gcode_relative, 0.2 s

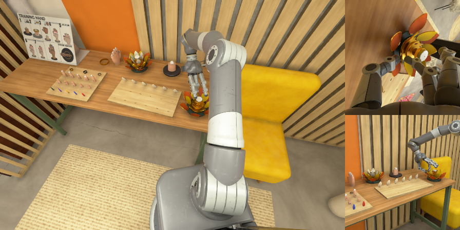R 619 -97 83, -55 -5 -84, -83 -6 55, 9, tips 0 -18 176, 30 99 174, 0 14 178, -30 98 175. Base. Head -10 56. Camera 10 144 771, 55 -10 -83, -17 -98 0

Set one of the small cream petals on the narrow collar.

G91 G1 X0.6 Y-0.1 Z0.5 A0.0 B0.0 C0.0 S16.3
M100 (thumb) 0.0 1.0 0.0
M100 (index) 0.0 9.1 -6.5
M100 (ring) 0.0 13.2 -9.5
